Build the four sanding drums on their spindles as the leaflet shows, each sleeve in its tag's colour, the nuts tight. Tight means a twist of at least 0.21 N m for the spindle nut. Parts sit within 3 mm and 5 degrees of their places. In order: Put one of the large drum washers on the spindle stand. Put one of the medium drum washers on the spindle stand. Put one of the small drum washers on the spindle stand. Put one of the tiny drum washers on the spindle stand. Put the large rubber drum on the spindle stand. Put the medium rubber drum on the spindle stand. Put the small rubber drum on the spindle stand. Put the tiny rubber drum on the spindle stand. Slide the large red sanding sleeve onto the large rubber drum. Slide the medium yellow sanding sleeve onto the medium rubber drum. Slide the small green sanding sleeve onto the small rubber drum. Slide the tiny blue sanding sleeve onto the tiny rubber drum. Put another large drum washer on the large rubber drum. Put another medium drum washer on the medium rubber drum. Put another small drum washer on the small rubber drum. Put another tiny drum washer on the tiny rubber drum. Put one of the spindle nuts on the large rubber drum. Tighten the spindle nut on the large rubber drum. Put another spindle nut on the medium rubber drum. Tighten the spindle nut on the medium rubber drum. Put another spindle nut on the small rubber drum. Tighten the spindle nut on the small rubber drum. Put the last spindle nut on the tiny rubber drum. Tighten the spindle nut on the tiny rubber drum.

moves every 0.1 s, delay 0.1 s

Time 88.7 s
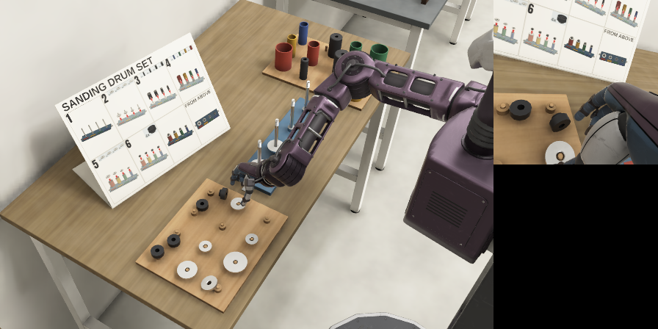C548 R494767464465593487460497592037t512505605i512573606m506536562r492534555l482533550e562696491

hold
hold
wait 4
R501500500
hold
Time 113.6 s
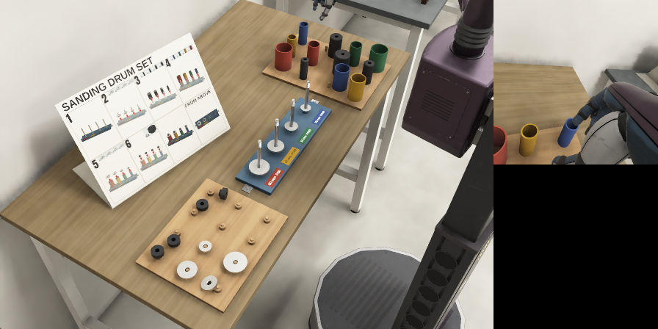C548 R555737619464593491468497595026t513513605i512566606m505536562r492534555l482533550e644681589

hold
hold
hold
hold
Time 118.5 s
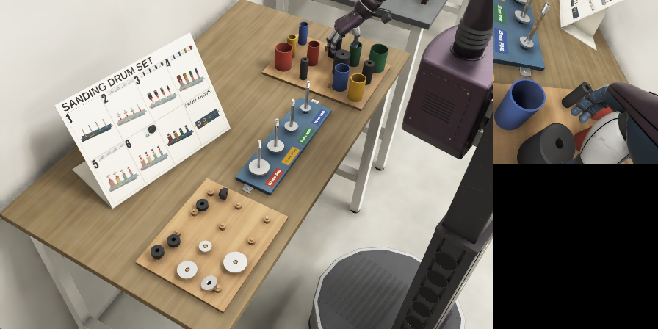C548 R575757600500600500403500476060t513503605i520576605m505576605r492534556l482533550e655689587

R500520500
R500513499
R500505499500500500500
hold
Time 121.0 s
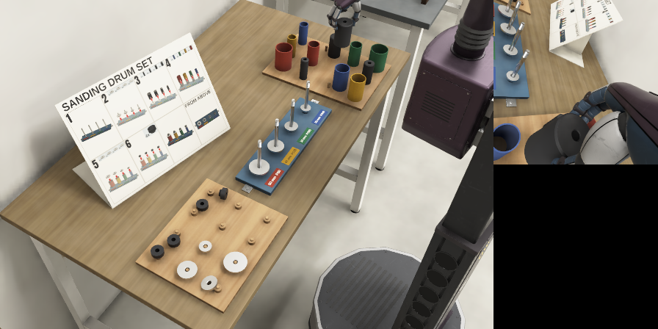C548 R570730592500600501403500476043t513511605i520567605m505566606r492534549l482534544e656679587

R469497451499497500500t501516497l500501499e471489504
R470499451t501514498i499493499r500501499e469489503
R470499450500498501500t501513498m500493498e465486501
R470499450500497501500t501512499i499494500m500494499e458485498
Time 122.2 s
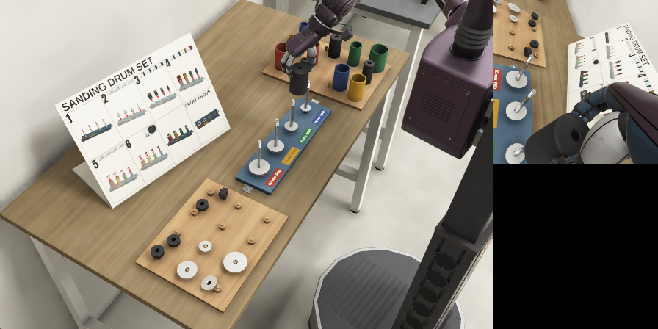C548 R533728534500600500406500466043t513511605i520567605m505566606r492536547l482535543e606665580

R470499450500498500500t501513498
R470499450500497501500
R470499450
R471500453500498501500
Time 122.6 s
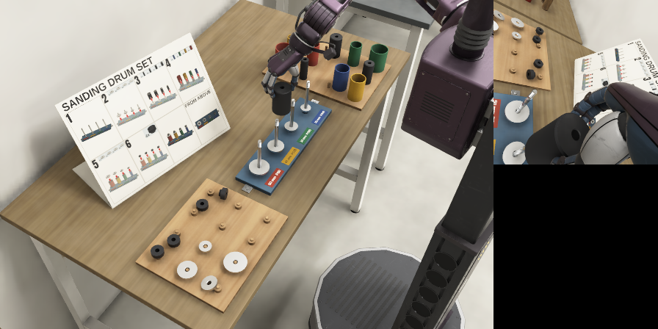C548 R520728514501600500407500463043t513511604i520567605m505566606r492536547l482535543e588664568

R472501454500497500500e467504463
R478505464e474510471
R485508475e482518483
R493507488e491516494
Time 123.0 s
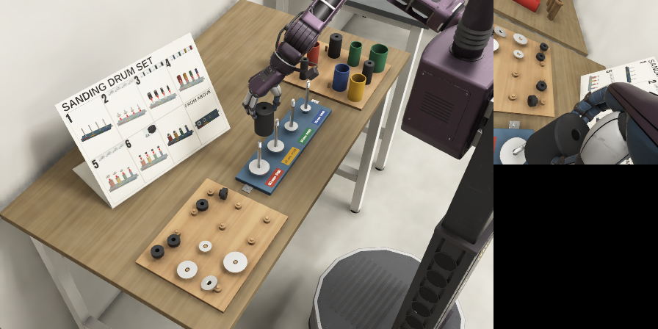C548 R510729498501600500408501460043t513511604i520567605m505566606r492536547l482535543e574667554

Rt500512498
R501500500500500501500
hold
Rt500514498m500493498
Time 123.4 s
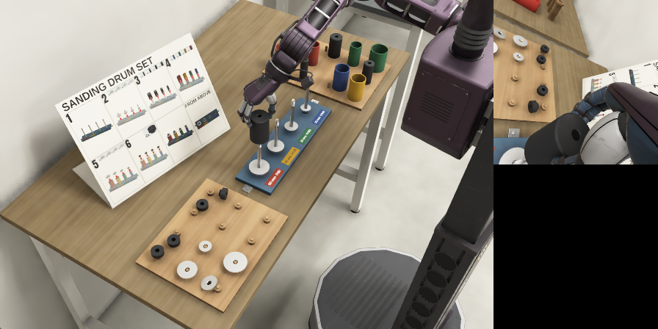C548 R507731494500600500408500460043t513511604i520567605m505566606r492536547l482535543e572671553

hold
hold
hold
R501500500
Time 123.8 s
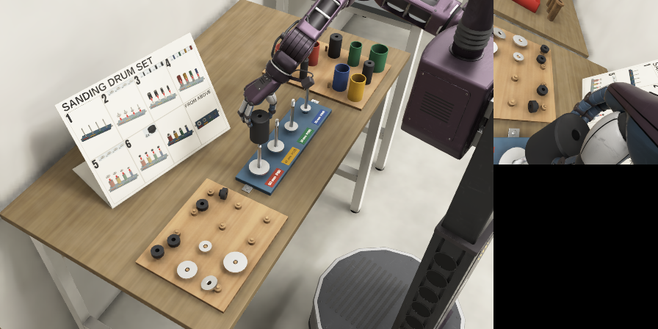C548 R507731494500600500408500460043t513511604i520567605m505566605r492536547l482535543e572671553

Rt501515498i500493499
hold
hold
R501503498t501514498i499493499
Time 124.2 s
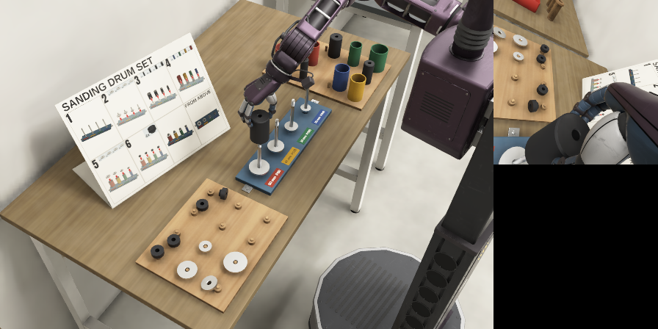C548 R508732494500600500408500460043t513511604i520567605m505566605r492536547l482535543e572671553

R502507498e499512503
R502508498e499515504
R501506499e499513503
R500505499e499511502
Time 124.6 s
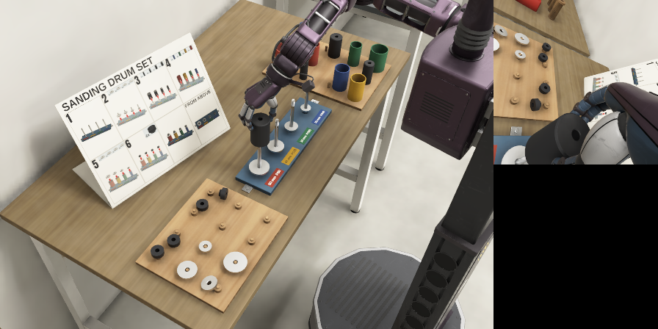C548 R508734494500600500408500460043t513511604i520566605m505566605r492536547l482535543e571675554

R500505499e499512502
R501503499
R501501500
hold
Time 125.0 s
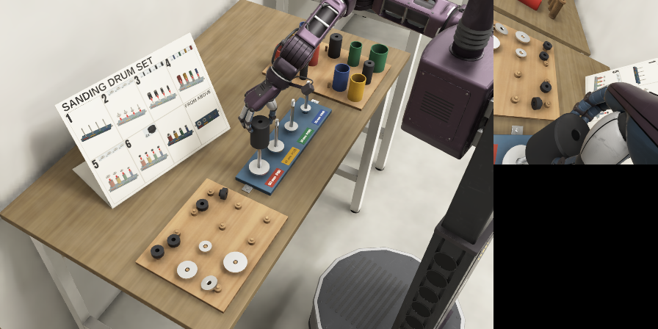C548 R508736494500600500408500460043t513511604i520566605m505566605r492536547l482535543e571679555

hold
Rt502513499
R500506499e498509499
R500518499e498526501
R501530499t501515498
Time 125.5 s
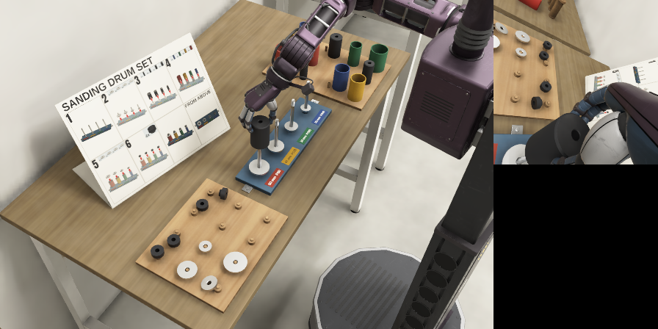C548 R508737494500600500408500460043t513511604i520566605m505566605r492536547l482535543e571680555

R501536499
R501536499e503553499
R501533498e506556499
R501526500e506543497
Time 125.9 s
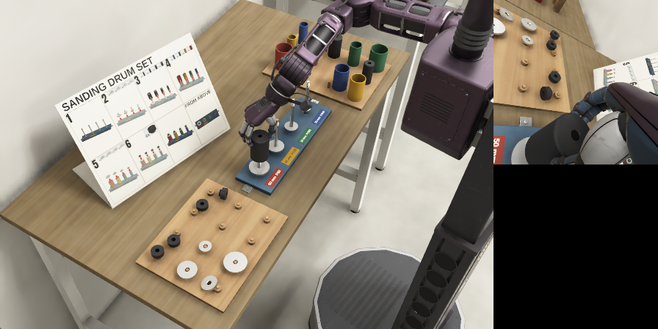C548 R508750494500600500409500460043t513511605i520566605m505566605r492536547l482535543e571696555

R500518499e504524497
R501510499
Rt501513499
hold
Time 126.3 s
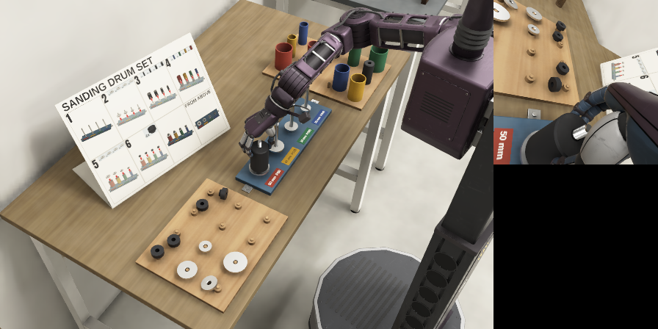C548 R508759494500600500408500460043t513511605i520566605m505566605r492536547l482535543e573708554

hold
Rt500507500i500497500m500497500
Rt500500499i500500501m500499500
Rt500498500i500502500m500502500
R500500499t500496500i500504500m500504500
Rt500493500i500508499m500509499r500500501l500500501
Rr500497503l501497503
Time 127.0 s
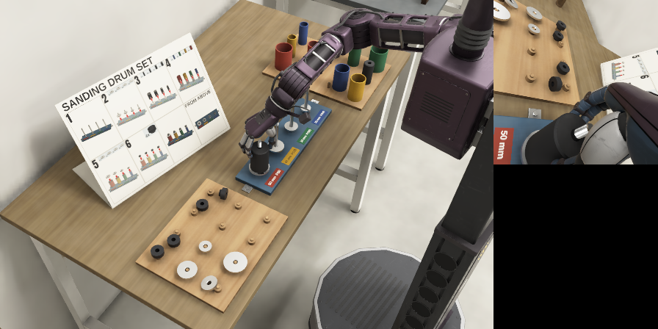C548 R508759494500600500408500460048t513508605i520569605m505568606r492536547l482535543e573708554

Rt500496500i500504500m500505500r500499504l500499503
Rt500499500r500498504l500498505
R501492499r500500505e501501501
R501479499l500499503e501499502
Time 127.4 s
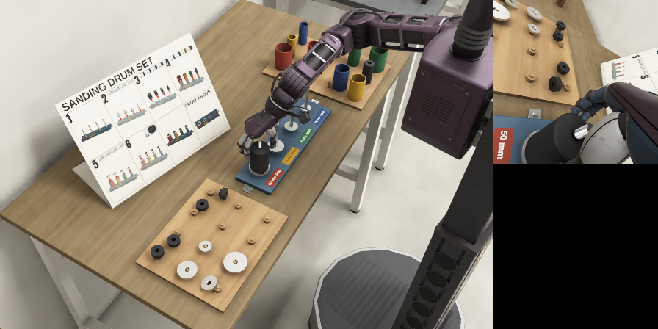C548 R508759494500600500408500460060t513503605i520575605m505576605r492534550l482534545e573708554

R503466504e502491507
R506458512r500500502l501500501
R513464525
R520478539500501500500
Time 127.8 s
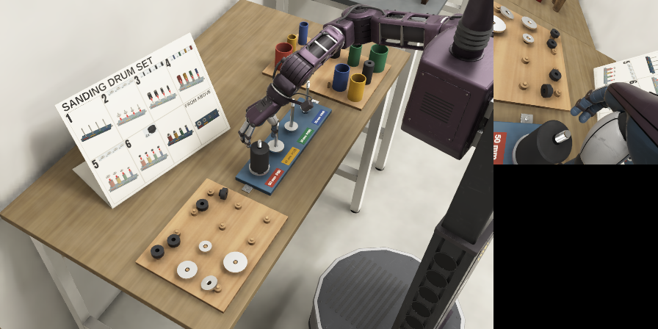C548 R509748496500600500408500460060t513503605i520575605m505576605r492534554l482533549e574705557

R525492549l500500501
R527499553
R527500553500501499500
R526500551
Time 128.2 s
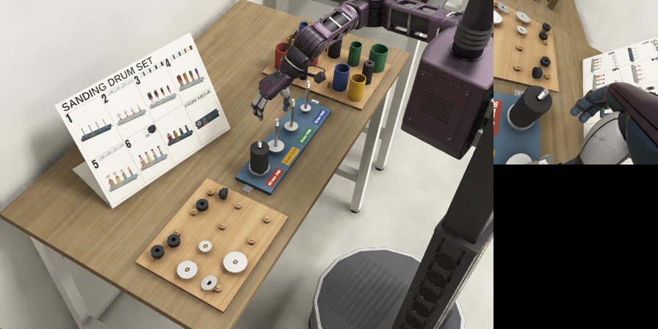C548 R518742514499600500408499461060t513503605i520575605m505576605r492534555l482533550e587702571

R526500552501501499500e545494528
R526500551501501500500e547493525
R526500552500501500500
R526500551500501499500
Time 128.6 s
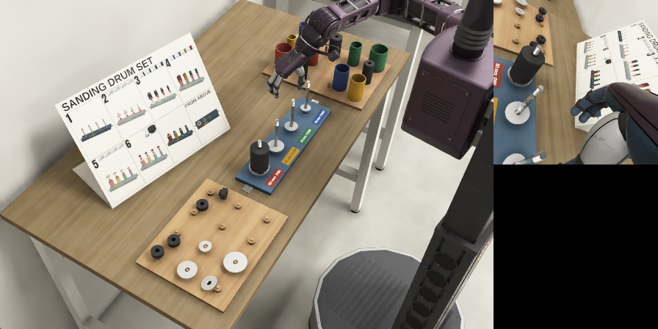C548 R529742536499600500407499462060t513503605i520575605m505576605r492534556l482533550e605701583

R526500551500501499500
R526500551
R526500551500501500500
R526500551501502500500
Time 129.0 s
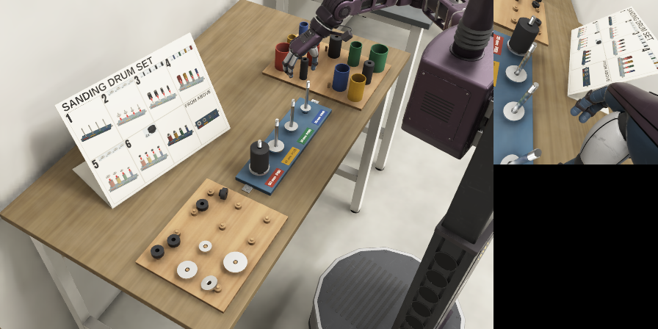C548 R540742557500600499407499463060t513503605i520575605m505576605r492534556l482533550e624700588

R526500552
R526500552e529495501
R526499552500501499500e525495500
R525499551e522496499
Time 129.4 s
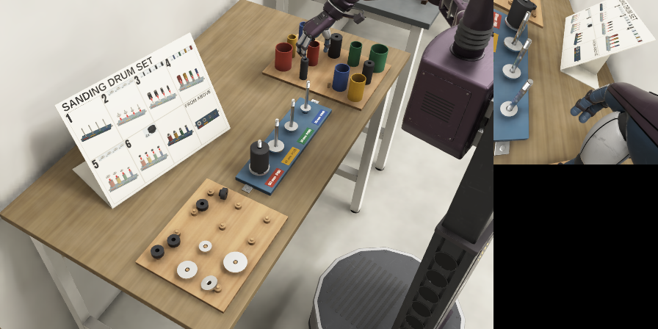C548 R550742578499600500406499465060t513503605i520575605m505576605r492534556l482533550e638699589

R526500551
R526500551501501500500
R526500552
R525502551501502500500
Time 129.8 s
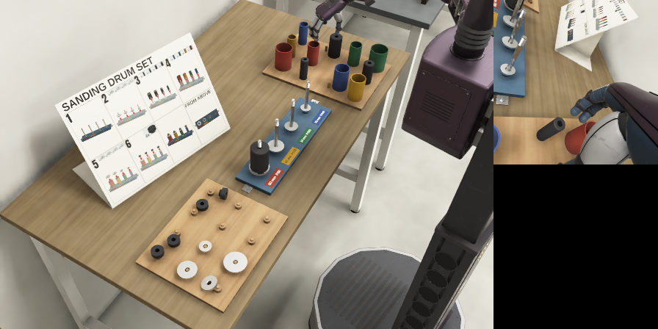C548 R561742600500600500406499466060t513503605i520575605m505576605r492534556l482533550e645698589

R523511547
R520524540
R514532527
R507531514
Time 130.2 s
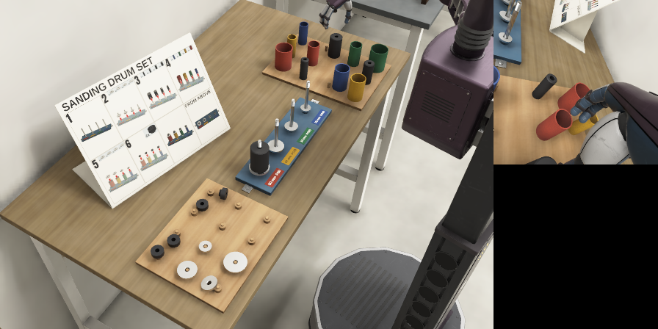C548 R570745617499600500405499468060t513503605i520575605m505576605r492534556l482533550e644700589

R502521504
R500509499
hold
hold
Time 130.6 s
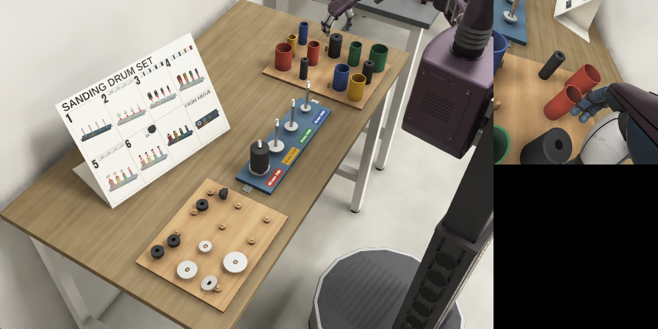C548 R573756623499600500405499468060t513503605i520575605m505576605r492534556l482533550e642704588

hold
R500500499
hold
R500504499t500502500i500499500m500499500
R499512499t500513500i499493500m500493499r500500498l500500499e496502500
R499518500t500503500i500498500m500498500r499500500
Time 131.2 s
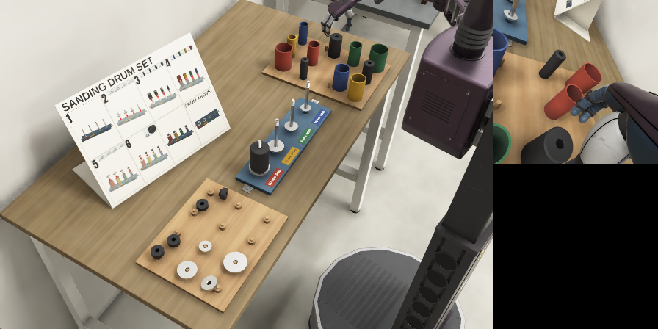C548 R573757623500600500405500468060t513503605i520575605m505576605r492534556l482533550e642705588

R499520500t501515499i499492500m500492499r500500499l500501498
R500515499t500497500i501500500m500500501r500500501l500500501
R500507499i500501500
Rt499492500i500503500m500502500l500500501
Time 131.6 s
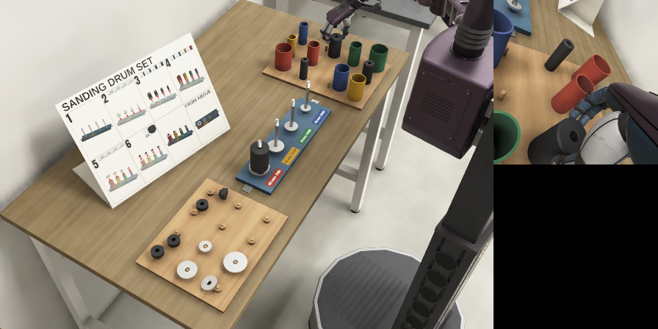C548 R573764624500600500405500468042t513514605i520569605m505569605r492534555l482533549e639707588

Rt500496500i500501500
Rt500499500
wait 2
R500499498
R500498498
hold
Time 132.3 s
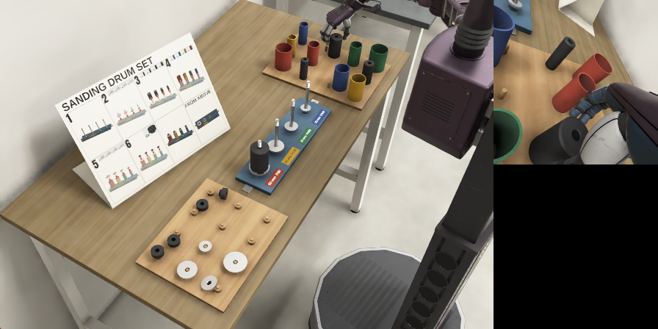C548 R573764624500600500405500468051t513507605i520571605m505571605r492534555l482533550e639707588

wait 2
Rt500510500i500490500m500495500
hold
Rt500505500i500495500
Rt500499500i500497500m500495501
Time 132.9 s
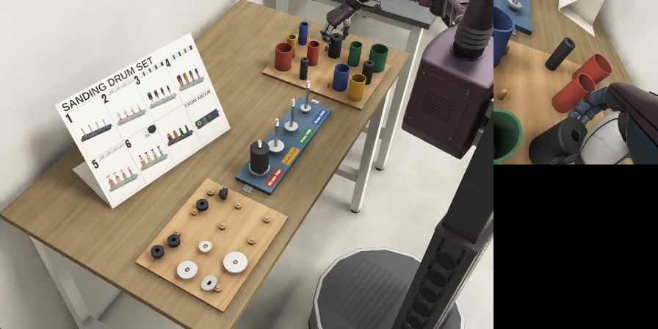C548 R573764624500600500405500468040t513514605i520564606m505567605r492534555l482533550e640707588

Ri500499499m500495500
Rt500500499m501500500
Rt501511498i499495499m500498499r500500499l501500499
Rt501518497i499491499m500495498r500500497l501500498
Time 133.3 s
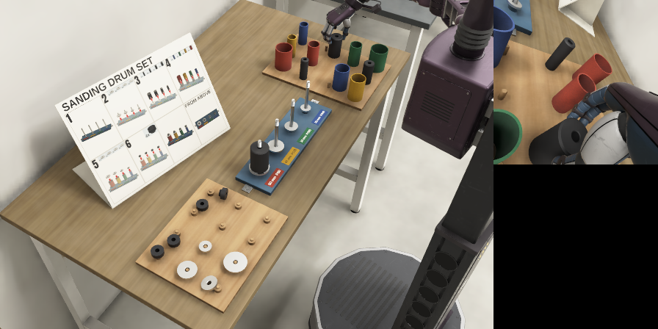C548 R573764624500600500405500468038t513512605i520563605m505563605r492534555l482533550e640707588

R500495498t501515497i499492499
R500487498t501514497i499491498m500494498l501500498
R500472498t501517496i499489498m500492498r500500498l500500498
R500457499t502520495i498487497m500491497r500500498
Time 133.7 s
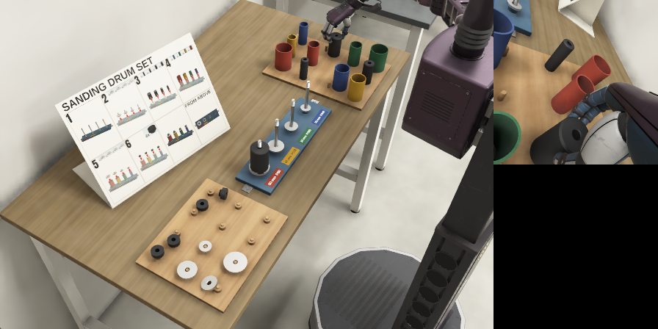C548 R573762623500600500405500468034t513516604i520562605m505563605r492534553l483533548e640706588

R499445498t502522494m500491497r500500498l500500498
R499440496t502524493i498486497m499490497r500500498
R495444487t503526492m499489497r500500498l500501498e505476503
R489452474t503527492i498483496m500487497r500500498
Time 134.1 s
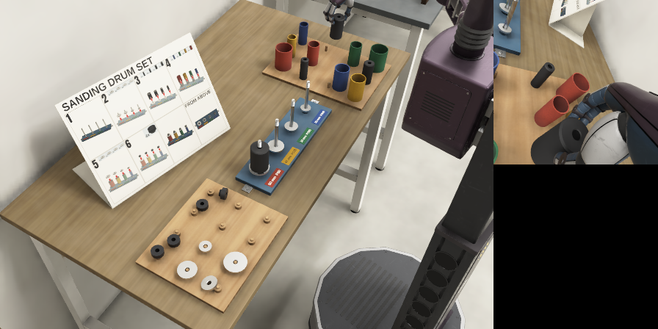C548 R572743623499600501405500468032t512517604i520561605m505562604r492534551l482533546e643699589

R482466460t502524493i498484496m500489497r500501498l500501498
R477481451t502520495i499488497m500491498
R475493446t502515497i499491498m500494498
R474498445499500500500t501510498i499493499m500496499r500501499l500501499
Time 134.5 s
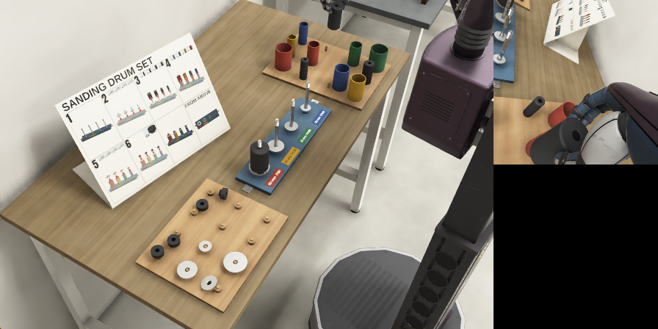C548 R566728610500600501405500468032t512517604i520561605m505561605r492534548l482534544e645693589

R474499444t501508499i499494499m501498499e491499501
R473499444t501506499i499495499m501499500e487498501
R474499445r499500501l500500501e481498501
R474500444t501510499i499493499m500497500e477498501
